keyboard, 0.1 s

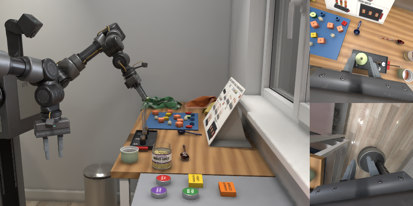R -348 409 1062, 0 100 0, -89 0 -46, 32. L -50 309 1568, 53 85 -3, -7 0 -100, 34. Base. Camera 511, 0 21 98, 100 0 0

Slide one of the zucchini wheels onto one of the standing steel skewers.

L> f3 x4
